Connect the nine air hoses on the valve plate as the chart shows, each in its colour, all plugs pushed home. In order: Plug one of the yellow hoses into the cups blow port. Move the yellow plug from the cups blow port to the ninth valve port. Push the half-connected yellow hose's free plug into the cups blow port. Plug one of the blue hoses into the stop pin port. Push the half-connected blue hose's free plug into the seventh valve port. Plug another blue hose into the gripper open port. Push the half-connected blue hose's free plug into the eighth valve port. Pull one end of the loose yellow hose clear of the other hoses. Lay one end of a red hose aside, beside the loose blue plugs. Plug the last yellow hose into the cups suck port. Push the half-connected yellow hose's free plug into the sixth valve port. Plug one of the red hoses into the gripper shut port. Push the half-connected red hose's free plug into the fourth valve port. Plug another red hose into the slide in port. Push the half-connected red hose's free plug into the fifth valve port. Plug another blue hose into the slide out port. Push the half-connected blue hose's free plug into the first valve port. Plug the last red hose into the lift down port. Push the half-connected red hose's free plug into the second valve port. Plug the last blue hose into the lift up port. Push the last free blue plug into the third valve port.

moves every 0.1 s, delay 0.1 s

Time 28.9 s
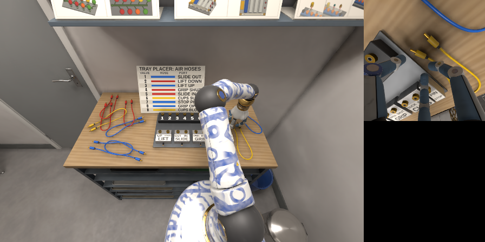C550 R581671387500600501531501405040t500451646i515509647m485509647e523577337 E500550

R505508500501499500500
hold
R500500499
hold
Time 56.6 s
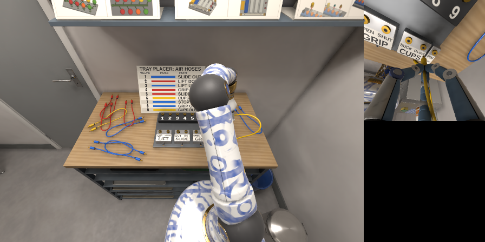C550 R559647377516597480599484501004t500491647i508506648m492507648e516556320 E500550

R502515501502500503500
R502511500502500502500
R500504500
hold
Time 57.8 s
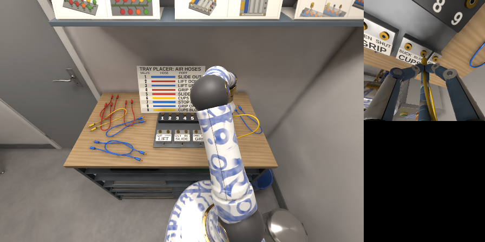C550 R558653379514597482599486501004t500491647i508506647m492507648e517558322 E500550

R500500500
R500500500
hold
R500501498
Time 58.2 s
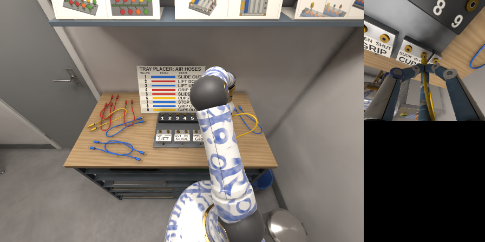C550 R558653379514597482599486501004t500491647i508506647m492507648e517558322 E500550

R501503497
R501503498
R501503498
R501503498
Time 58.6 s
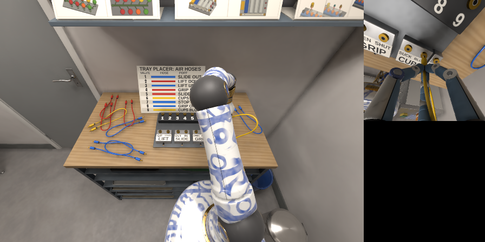C550 R558654378514597482599486501004t500491647i508506647m492507648e517558322 E500550

R501503498
R501503498
R500503499
R500504500
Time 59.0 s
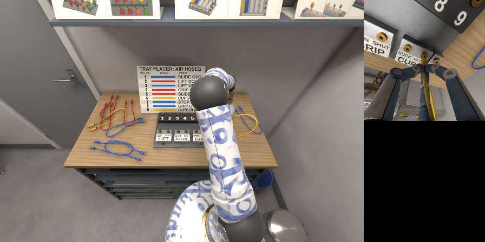C550 R558656377514597482599486501004t500491647i508506647m492507648e517558323 E500550

R499505500
R499504499
hold
R500501500t500499500i499497499m502496499
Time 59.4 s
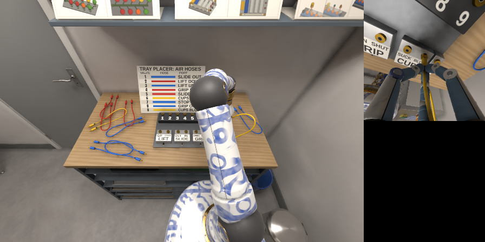C550 R558657377514597482599486501004t500491647i507506647m492507647e516559323 E500550

R500500500i499495499m503494498
Rt500498500i498493498m504492497
Rt500501500i497492498m506491496
Rt500503499i495493497m507491495
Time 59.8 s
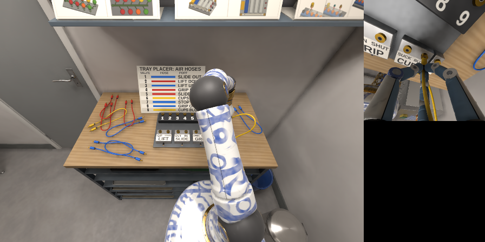C550 R558657377514597482599486501005t500487647i508503647m491504647e516558323 E500550

Rt500506498i494495497m507493495
hold
hold
hold
R500504500
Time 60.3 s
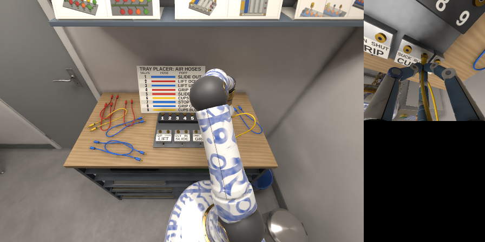C550 R558657377514597482599486501004t500487648i508502647m492503647e516558323 E500550

R500507500
R500508500t500504498i499502499m502502499
R500508500t500506498i499503499m503502498
R500509500t500508497i499502500m505502498
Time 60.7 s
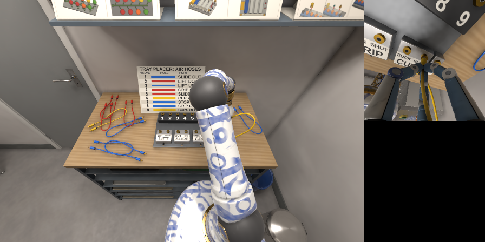C550 R558658378514597482599486501004t500488647i508504647m491505647e516559324 E500550

R501507500t500508497i499500500m507499497
Rm508496496
R501504499m506494497
hold
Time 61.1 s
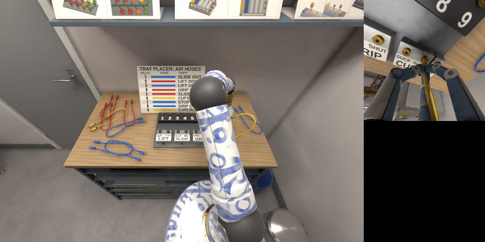C550 R558659377514597482599486501004t500492646i508507647m492508647e517560324 E500550

hold
R500502500t500496500i503499500m498498499
R500500500t500489500i509502500m492501499
Rt500484500i513504500m488503499
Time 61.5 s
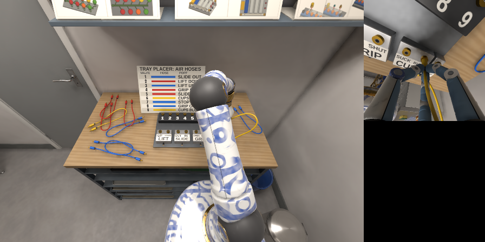C550 R558659377514597482599486501006t500490646i509507647m491507647e516560324 E500550

R500500500t500487500i512505499m488504499
Rt500496500i505503500m495503500
Ri500501500
R500498500m502500501
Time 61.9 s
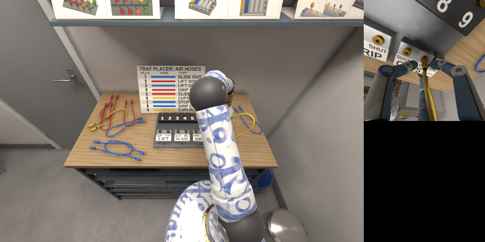C550 R558660377514597482599486501030t500477646i520511646m480510646e516560324 E500550

R500487500t500502500
R500474500t500501500
R499468500
R499468501
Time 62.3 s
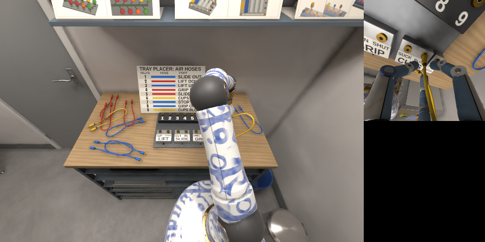C550 R558652377514598482599486501026t500479646i518511646m482510647e517556321 E500550

R499474501500500501500
R501481499
R501489499
hold
